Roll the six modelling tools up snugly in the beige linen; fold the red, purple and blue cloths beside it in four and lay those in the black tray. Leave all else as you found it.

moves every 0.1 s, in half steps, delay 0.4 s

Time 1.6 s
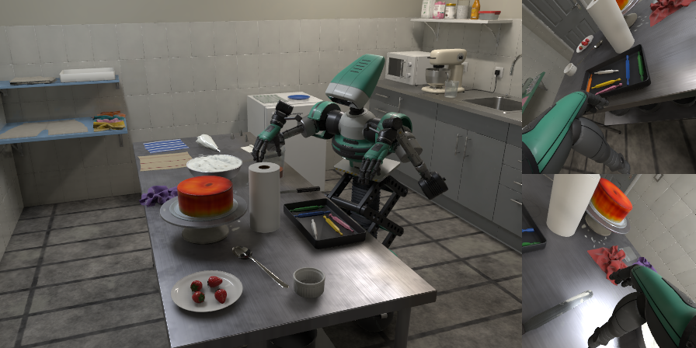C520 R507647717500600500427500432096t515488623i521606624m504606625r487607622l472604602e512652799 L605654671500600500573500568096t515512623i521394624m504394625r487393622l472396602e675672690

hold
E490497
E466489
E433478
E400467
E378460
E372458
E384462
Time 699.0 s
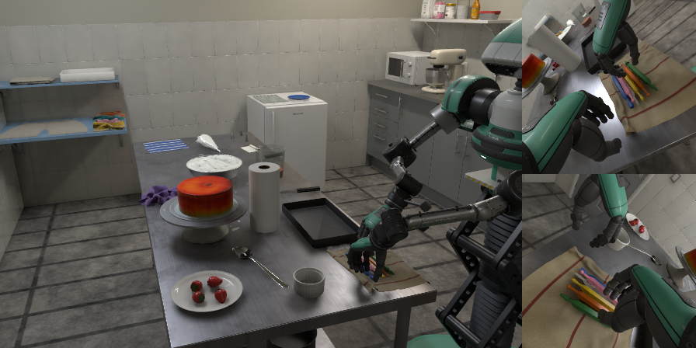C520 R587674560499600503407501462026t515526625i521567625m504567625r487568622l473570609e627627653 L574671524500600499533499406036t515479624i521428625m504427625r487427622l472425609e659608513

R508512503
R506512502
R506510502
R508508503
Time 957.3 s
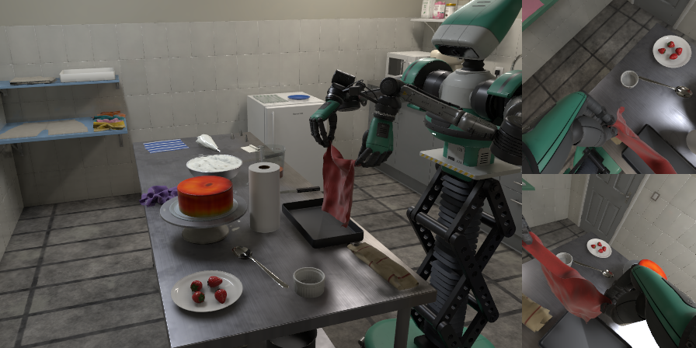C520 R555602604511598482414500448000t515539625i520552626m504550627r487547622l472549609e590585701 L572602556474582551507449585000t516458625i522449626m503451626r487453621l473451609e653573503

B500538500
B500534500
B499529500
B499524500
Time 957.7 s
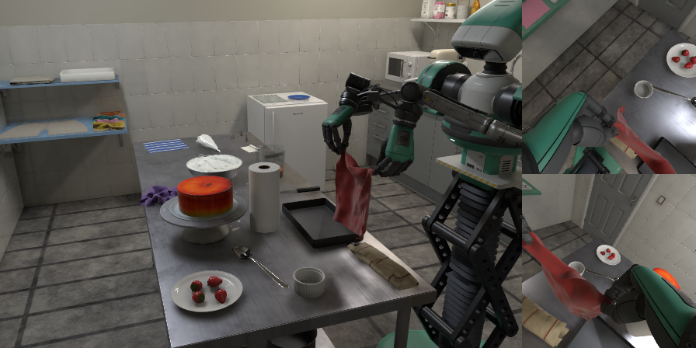C520 R563601583511598483414500448000t515539625i520552626m504550627r487547622l472549609e596585683 L580601535474582551507449585000t516458625i522449626m503451626r487453621l473451609e660573484

B500519500
B500515500
B500510500
hold
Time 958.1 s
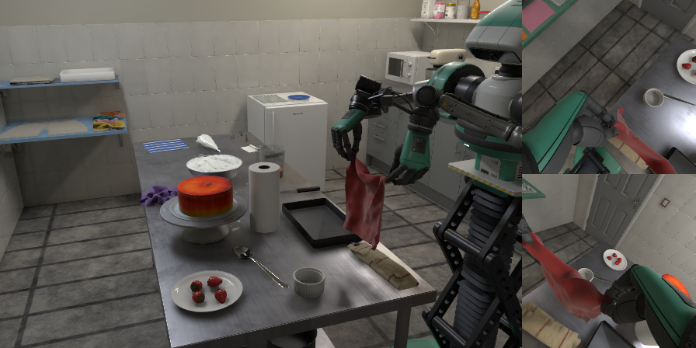C520 R567601572511598483414500448000t515539625i520552626m504550627r487547622l472549609e601585671 L584602524474582551507448585000t516458625i522449626m503451626r487453621l473451609e665573473

hold
hold
hold
hold
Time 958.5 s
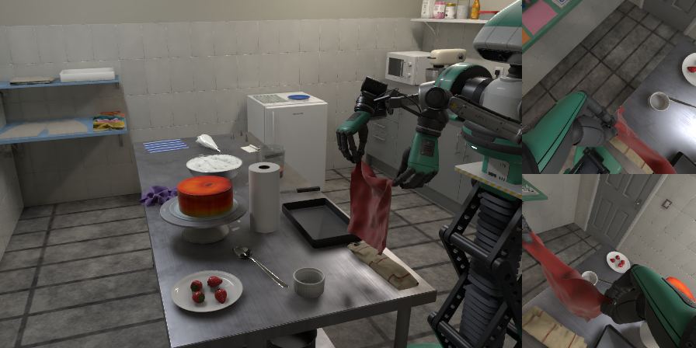C520 R569601567511598483414500448000t515539625i520552626m504550627r487547622l472549609e602585667 L586602519474582551507449585000t516458625i522449626m503451626r487453621l473451609e666573468

hold
hold
hold
hold
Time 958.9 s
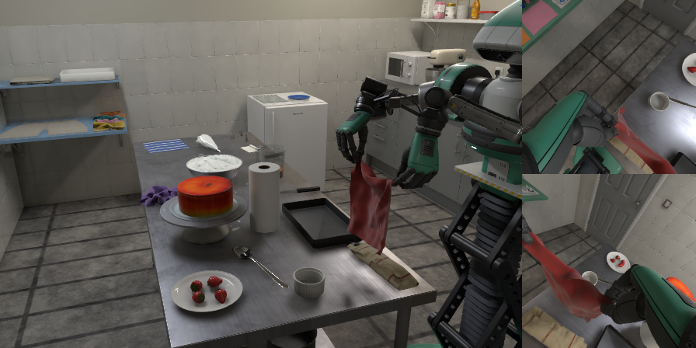C520 R569601568511598482414500448000t515539625i520552626m504550627r487547622l472549609e602585667 L586601519474582551507449586000t516458625i522449626m503451626r487453621l473451609e666573468

hold
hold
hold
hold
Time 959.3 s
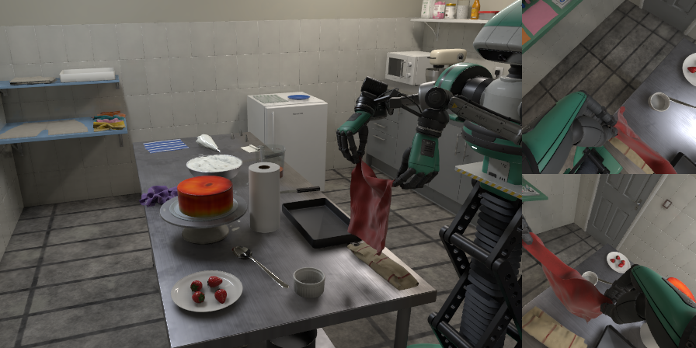C520 R569601567511598482414500448000t515539625i520552626m504550627r487547622l472549609e602585667 L586602519474582551507449586000t516458625i522449626m503451626r487453621l473451609e666573468

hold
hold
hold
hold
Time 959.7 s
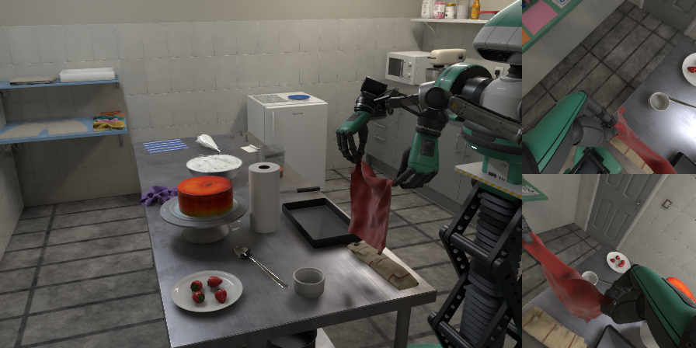C520 R569601567511598482414500448000t515539625i520552626m504550627r487547622l472549609e602585667 L586602519474582551507449586000t516458625i522449626m503451626r487453621l473451609e666573468

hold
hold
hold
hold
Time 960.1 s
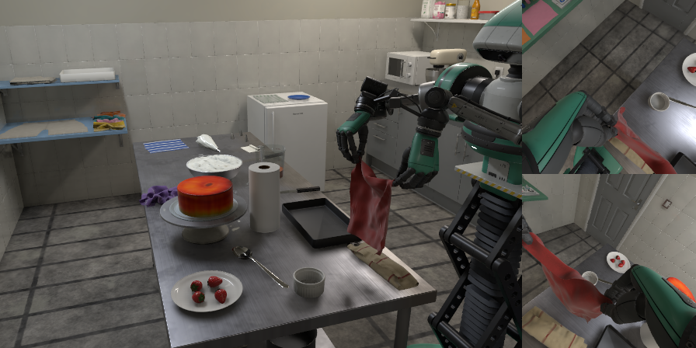C520 R569601568511598482414500448000t515539625i520552626m504550627r487547622l472549609e602585667 L586602519474582551507449586000t516458625i522449626m503451626r487453621l473451609e666573468

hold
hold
R500506500e499518496 L500506500e497522503
R500522500e500548487 L500522500e490560509
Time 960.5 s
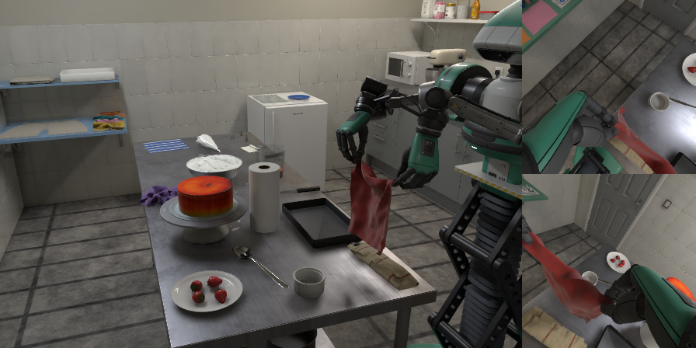C520 R569601567511598482414500448000t515539625i520552626m504550627r487547622l472549609e602585667 L586602519474582551507449586000t516458625i522449626m503451626r487453621l473451609e666573468

R500542500e502576484 L500542500e486592514
R498550499e502584482 L498550499e486602516
R498550499e502582484 L497550501e485600518
R500542500e500574483 L500542500e484592520
R502526501e496564482 L502528501e482580521
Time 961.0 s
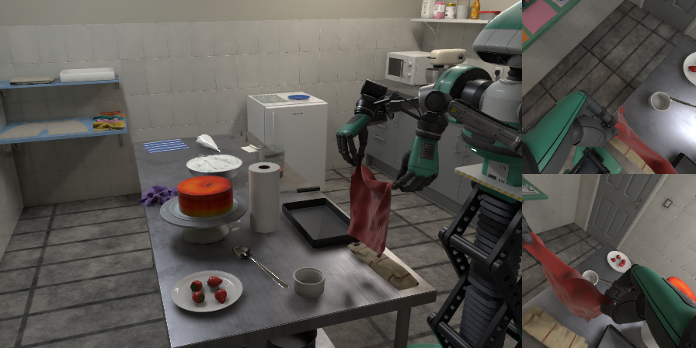C520 R569606568511598482414500448000t515539625i520552626m504550627r487547622l472549609e603593665 L586606519474582551507449586000t516458625i522449626m503451626r487453621l473451609e665584470

Re498540482 L502508501e485550518
Le492520510
hold
hold
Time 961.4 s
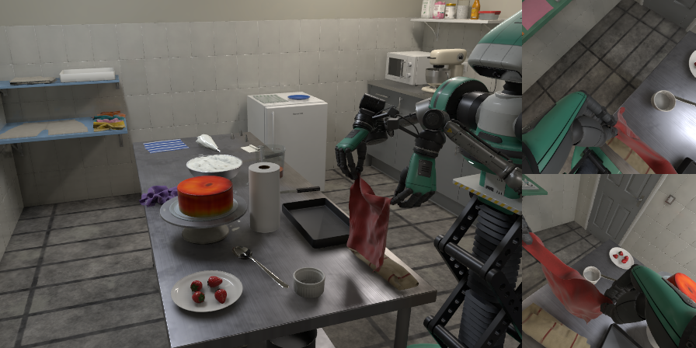C520 R568615567511598482414500448000t515539625i520552626m504550627r487547622l472549609e602609662 L585615519474582551507449585000t516458625i522449626m503451626r487453621l473451609e661603474

hold
hold
hold
hold
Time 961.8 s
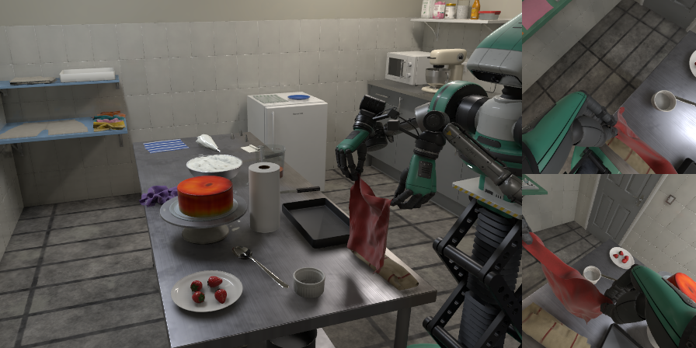C520 R569615567511598482414500448000t515539625i520552626m504550627r487547622l472549609e602611661 L586615519474582551507449586000t516458625i522449626m503451626r487453621l473451609e660606475

R503502499 L504502499
R504504499 L507504498e510492491
R510506497 L510506497e516488484
R510508495502500501500 L515508495e519488483
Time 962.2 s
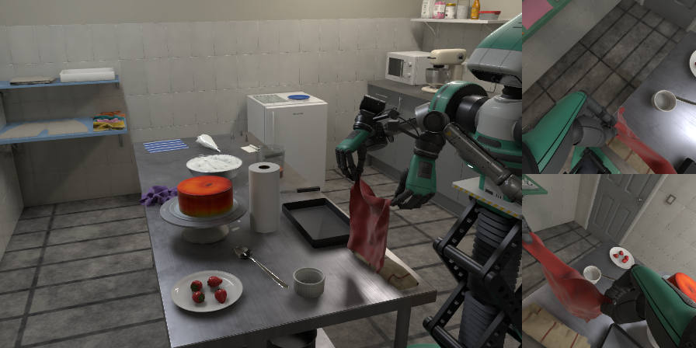C520 R569615567511598482414500448000t515539625i520552626m504550627r487547622l472549609e602611661 L585615519474582551507449586000t516458625i522449626m503451626r487453621l473451609e660606475

R515512495 L521512495e523494483
R517514495502500501500 L522514493e526494481
R516514497 L524516493e528492480
R516514497502500501500 L524516493e528492482
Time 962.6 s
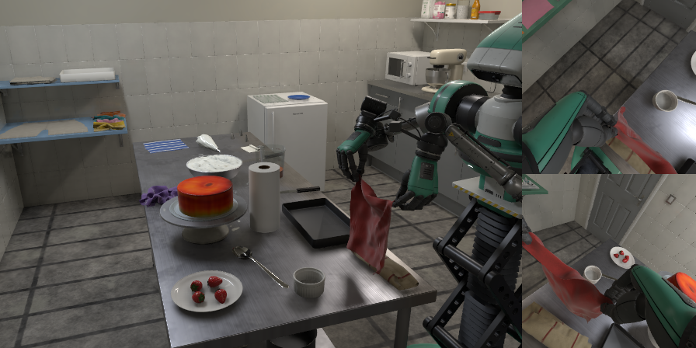C520 R570616567511598483414500448000t515539625i520552626m504550627r487547622l472549609e603611661 L587616519474582551507449586000t516458625i522449626m503451626r487453621l473451609e663604473

R517514495502500501500 L524514493e528492482
R515514495 L523514495e527490484
R512516496502500501500 L519514494e527490484
R508514496 L515514495e521490488
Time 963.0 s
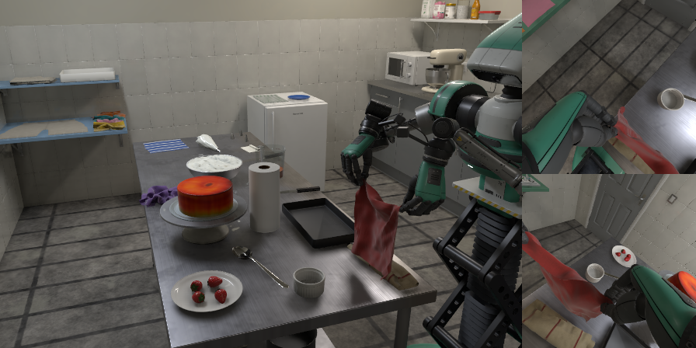C520 R573619566510598484414500448000t515539625i520552626m504550627r487547622l472549609e603613661 L592620517474582551507449586000t516458625i522449626m503451626r487453621l473451609e669603469

R504514495502500501500 L508514494
R499514496 L502512494
R497514497 L496514494
R492514499 L491514495
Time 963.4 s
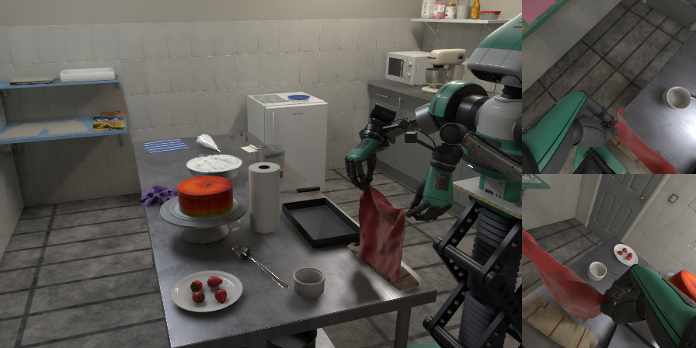C520 R576622565510598485414501448000t515539625i520552626m504550627r487547622l472549609e604614661 L596623516474582551507449586000t516458625i522449626m503451626r487453621l473451609e674601466

R488512498 L489512496
R486510497 L486510497
R487508495 L484510497
R485508495 L483508494
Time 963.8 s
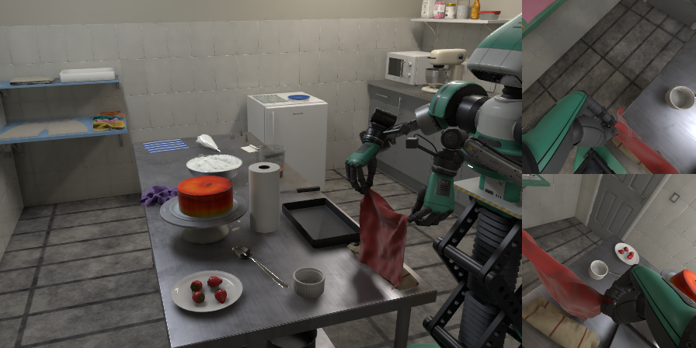C520 R575625564510598486414501448000t515539625i520552626m504550627r487547622l472549609e604615660 L596626515474582551507449585000t516458625i522449626m503451626r487453621l473451609e675601465

R485506495499500502500 L483506494
R483504494 L481504493
R483504494 L480504495
R485506495 L480504495
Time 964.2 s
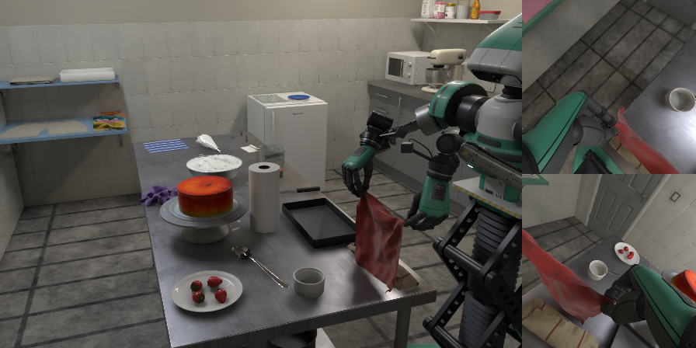C520 R572628563510599486414501448000t515539625i520552626m504550627r487547622l472549609e604615660 L592628514474582551507449585000t516458625i522449626m503451626r487453621l473451609e674602466

R485506495 L483506494
R483506494 L483506494
R483506494 L481508493
R483508494 L481510493
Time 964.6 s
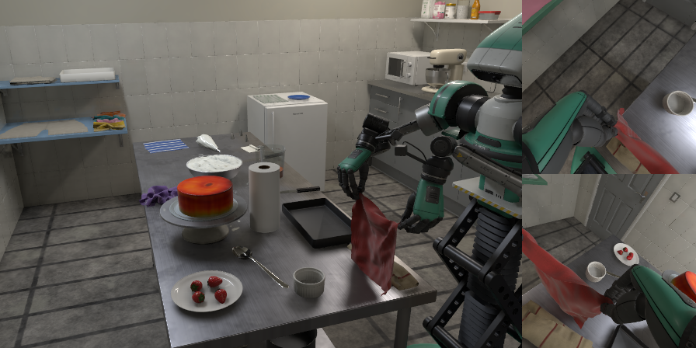C520 R569629562509599486414500448000t515539625i520552626m504550627r487547622l472549609e604616658 L588629513474582551507449585000t516458625i522449626m503451626r487453621l473451609e672603467

R483510494 L481510493
R483510494 L481512493
R485510495 L483512494
R485512495 L483512494
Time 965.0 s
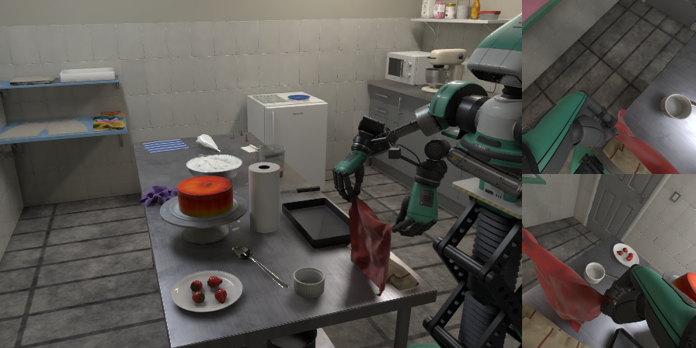C520 R565630561509599486414500448000t514539625i520552626m504550627r487547622l472549609e604616657 L584631511474582551507449585000t516458625i522449626m503451626r487453621l473451609e670603468

R485512495 L483510494
R482512496 L484510492
R483512494 L482512491
R485512495 L481514493
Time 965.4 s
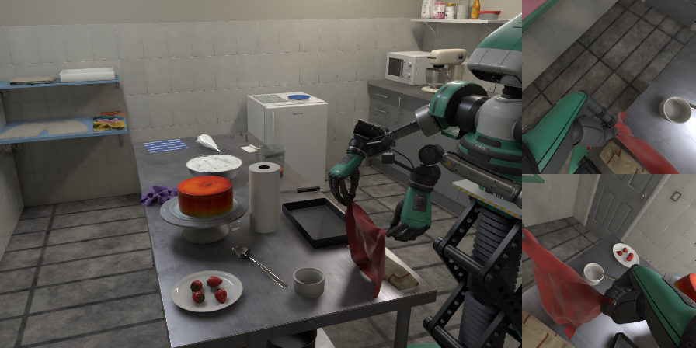C520 R561633560509599486414500448000t514539625i520552626m504550627r487547622l472549609e603616655 L580634510474582551507449585000t516458625i522449626m503451626r487453621l473451609e668604470

R487510495 L485512495
R489508496 L487508495
R491506497 L491506497
R494504498 L494504498
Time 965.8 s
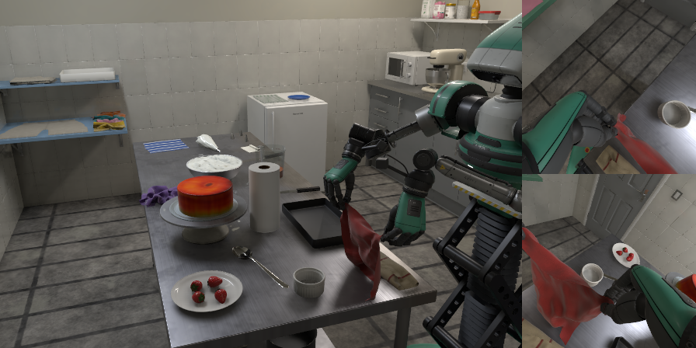C520 R558635559509599485415500448000t515539625i520552626m504551627r487547622l472549609e603617654 L577636508474582551507449585000t516458625i522449626m503451626r487453621l473451609e666605471

hold
hold
R500498500
hold
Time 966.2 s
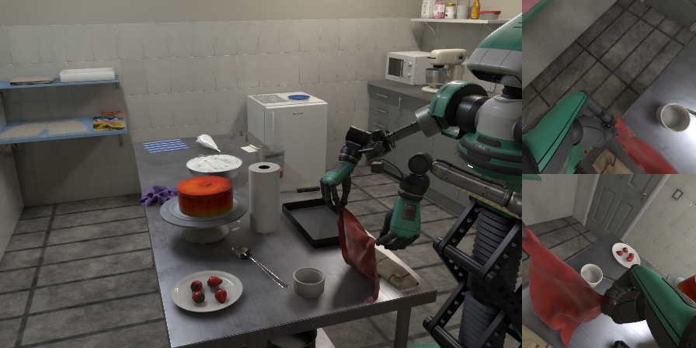C520 R556637558509599485414500448000t515539625i520552626m504551627r487547622l472549609e603617653 L575638508474582551507449586000t516458625i522449626m503451626r487453621l473451609e665605472

hold
hold
hold
hold
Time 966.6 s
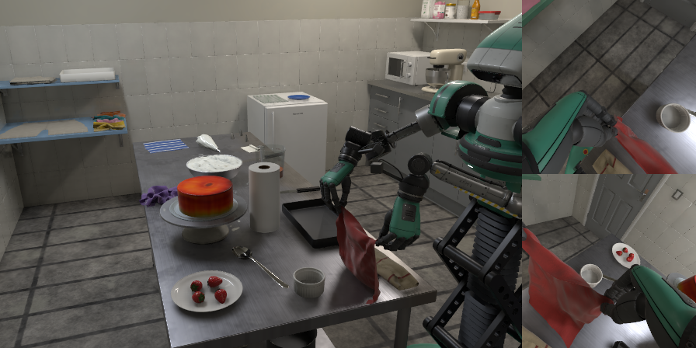C520 R556637558509599485414500448000t515539625i520552626m504551627r487547622l472549609e603617653 L575638508474582551507449586000t516458625i522449626m503451626r487453621l473451609e665605472

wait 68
R501500498 L501500498501498498500
R501500496 L501500496501496496500
R503500491 L503498492502492494500
R505500487 L504496489504490495500
R508502484 L503498484505486493500
R508502484 L506500483506484489500
R507500481 L506500483507482487500e494490500
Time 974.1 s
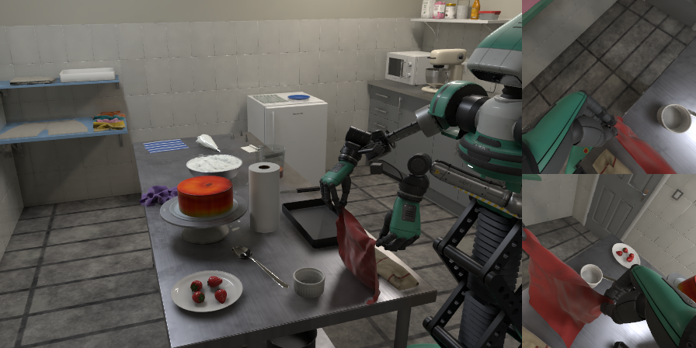C520 R556637557509599485414500448000t515539625i520552626m504551627r487547622l472549609e603617652 L575638507475582551504448585000t516458625i522449626m503452626r487453621l473451609e665605472

R507500481 L505500480504482489500
R507500481 L505500479504482489500
R507500481 L505500479507482487500
R509498482 L507498481507482487500
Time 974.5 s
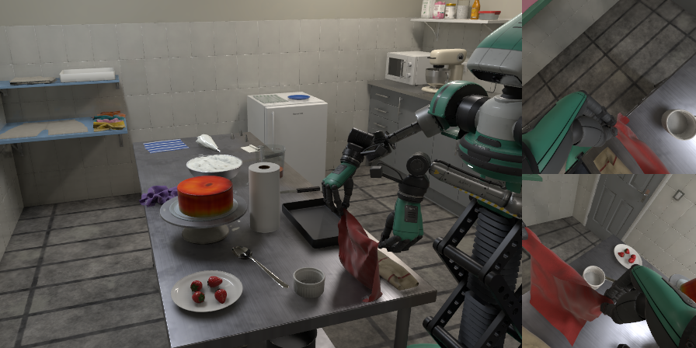C520 R557637553509599485414500448000t515539625i520552626m504551627r487547622l472549609e602618649 L576638504474582552490444583000t516458625i522449626m503452626r487453621l473451609e664604472

R509498482 L505498480506482489500
R507500481 L505498480506482489500
R507500481 L506500483504482489500e494488500
R505500485 L505500487503484491500e497484497
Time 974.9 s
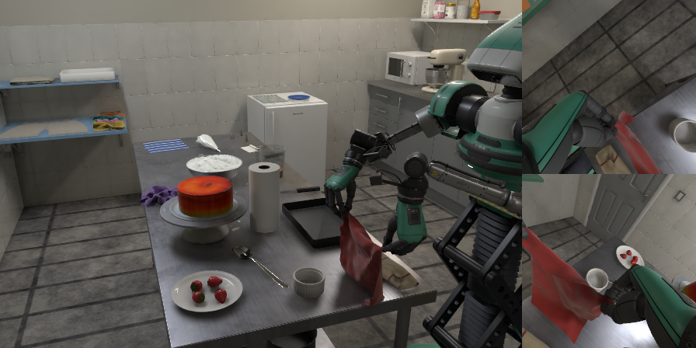C520 R559637550509599485415500448000t515539625i520552626m504551627r487547622l472549609e602618646 L577638500474582552477443579000t516458625i522449626m503452626r487453621l473451609e663603472

R507500487500498500500 L505498487503488492500e497484497
R505500491 L503498491504492495500e496492499
R503498492 L503498492501494496500
hold
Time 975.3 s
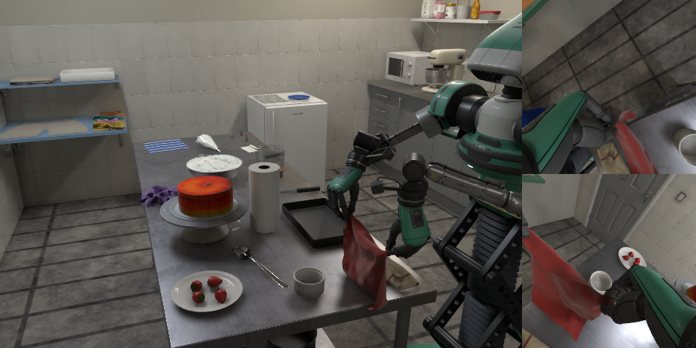C520 R560637546509599485414500448000t515539625i520552626m504551627r487547622l472549609e602618643 L578638496474582551462443573000t516458625i522449626m503452625r487453621l473451609e662601472

hold
hold
hold
hold
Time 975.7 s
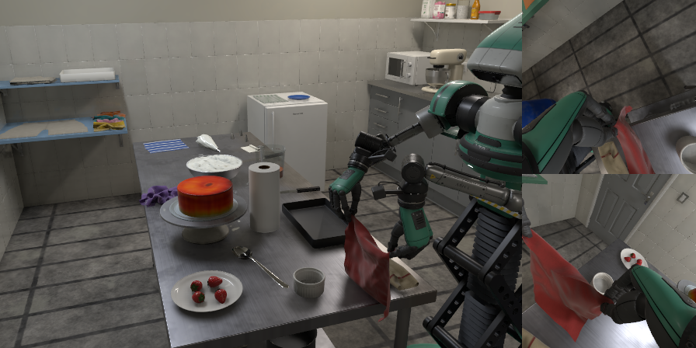C520 R561637544509599486415500447000t515539625i520552626m504551627r487547622l472549609e601618641 L578637494474582551456443569000t516458625i522449626m503452625r487453621l473451609e662600472

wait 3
R500502500 L498500499
R500504500 L498502499
R496506499 L496506499
R494508498 L494510498
R492512497 L492512497
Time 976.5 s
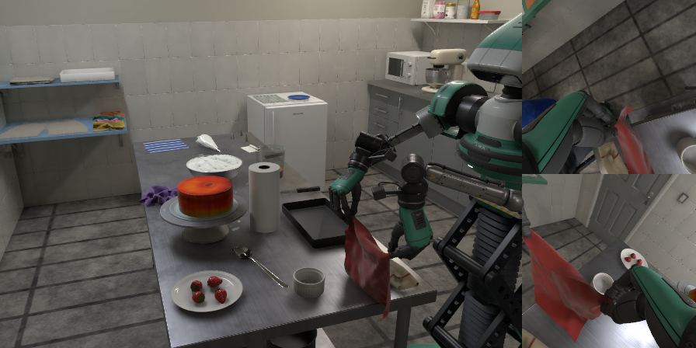C520 R561638544509599486415500448000t515539625i520552626m504551627r487547622l472549609e601618641 L578637494474582551456443569000t516458625i522449626m503452625r487453621l473451609e661600472

R491514497 L491514497
R491514497 L491514497
R491514497498502499500 L491514495
R490514499 L491514495502498501500
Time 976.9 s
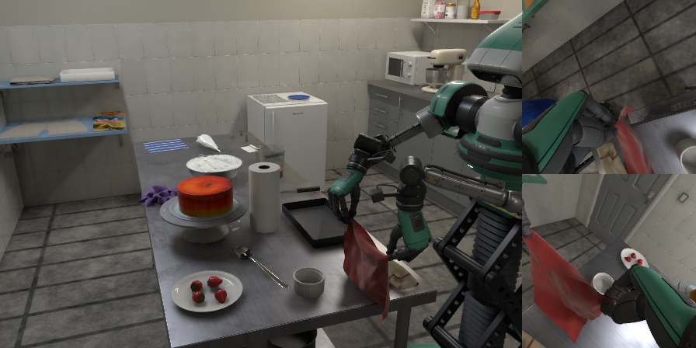C520 R560639544509599486415500448000t515539625i520552626m504551627r487547622l472549609e602619641 L577639493474582551456443570000t516458625i522449626m503452625r487453621l473451609e661601473

R490512499 L491514497
R492510499 L490512499500500500500
R494510498 L492510497
R496508499 L496506499
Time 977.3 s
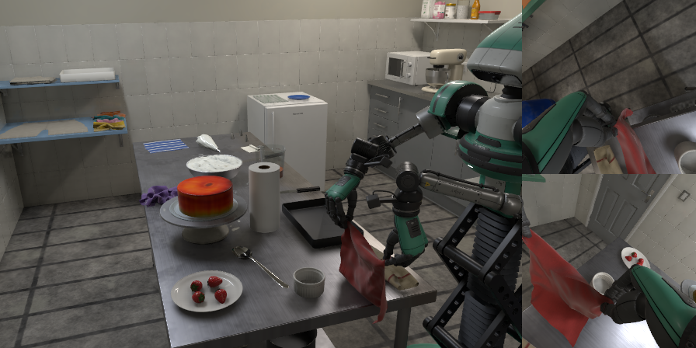C520 R557643543509598485414500448000t515539625i520552626m504551627r487547622l472549609e602619640 L575643492474582551456443569000t516458625i522449626m503452625r487453621l473451609e660601474

R496504499 L499504497
hold
L500500500
hold
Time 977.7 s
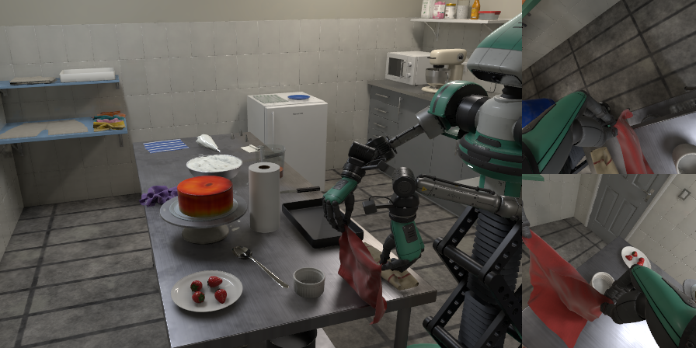C520 R556645543509598485414500448000t515539625i520552626m504551627r487547622l472549609e602620640 L573645492474582551456443569000t516458625i522449626m503452625r487453621l473451609e659602475

R499500502
hold
hold
hold
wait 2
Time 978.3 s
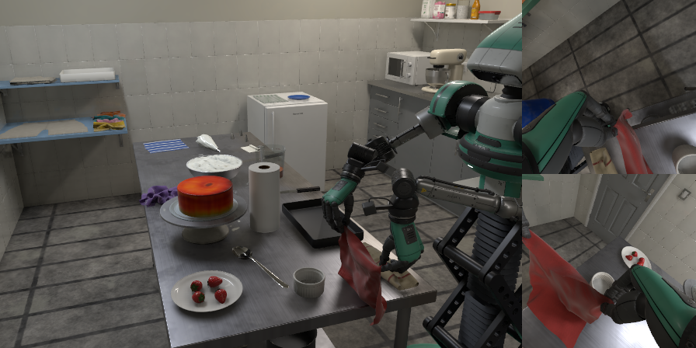C520 R555645543509598485414500448000t515539625i520552626m504551627r487547622l472549609e602620640 L573645492474582551456443569000t516458625i522449626m503452625r487453621l473451609e658602475

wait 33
Lt501481492
hold
hold
hold
hold
R499498502 L499500502
R499500504 L497500503
R495500507 L495502507
R494502511 L492502510
R491502514 L491504514
R491502514 L488504515
R488502515 L488504517
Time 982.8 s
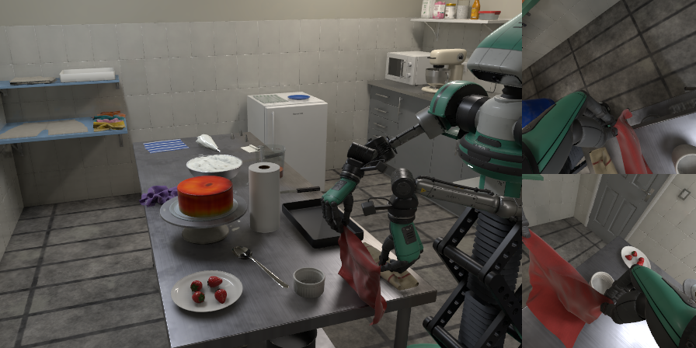C520 R555645543509598485414500448000t515539625i520552626m504551627r487547622l472549609e603620640 L573645492474582551456443569000t516458625i522449626m503452625r487453621l473451609e658602476

R488504515 L488502517
R490504516 L490504516
R490504516 L490504516
R490502516 L488504515
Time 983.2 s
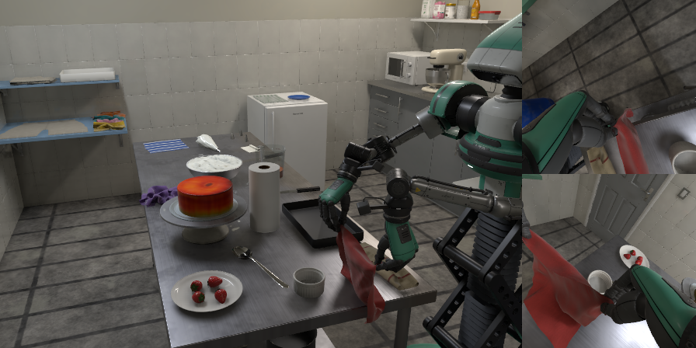C520 R553646546509598485414500448000t515539625i520552626m504551627r487547622l472549609e603620642 L570646496474582551456443569000t516458625i522449626m503452625r487453621l473451609e655602478

R488502515 L486502514
R488502515502500501500 L488502515
R488504517e497492514 L488502515
R490502518 L488504515
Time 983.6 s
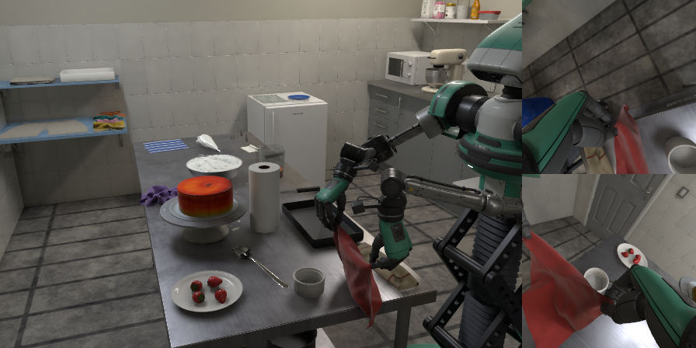C520 R551647549509598485414500448000t515539625i520552626m504551627r487547622l472549609e603620645 L568647499474582551456443569000t516458625i522449626m503452625r487453621l473451609e653603480

R490502516 L488504515
R491502514 L491502514
R492502512 L492500512
R495500509 L495502509
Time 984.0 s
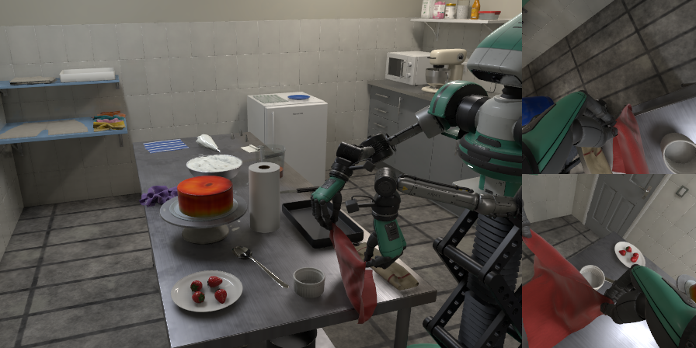C520 R548647553509599486414500448000t515539625i520552626m504551627r487547622l472549609e603619647 L565648502474582551456443569000t516458625i522449626m503452625r487453621l473451609e650603483

R496500505
L499500502
hold
hold
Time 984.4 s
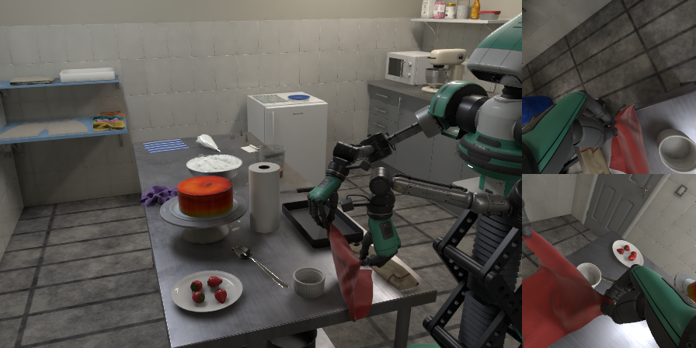C520 R546648555509599486414500448000t515539625i520552626m504551627r487547622l472549609e603618648 L563649504474582551456443569000t516458625i522449626m503452625r487453621l473451609e649603485

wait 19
R503496499 L502496501
R504494499 L504494499
R505488498 L506488496
R508484496 L508484494
R510478495 L508478494
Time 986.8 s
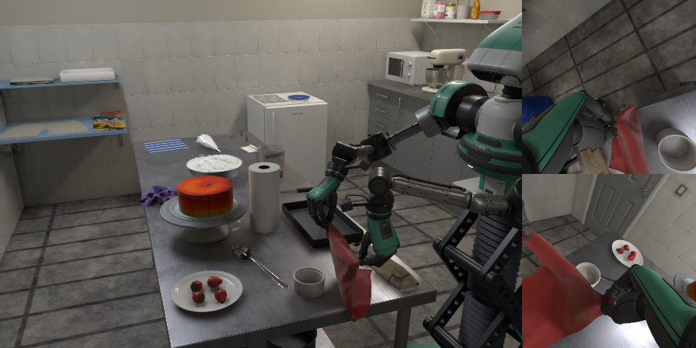C520 R546648555509599486414500448000t515539625i520552626m504551627r487547622l472549609e603618648 L563649505474582551456443569000t516458625i522449626m503452625r487453621l473451609e648603485

R514476496 L510476495e507486487
R514474496 L512474496
R514474496 L513474494
R515474495 L512476496
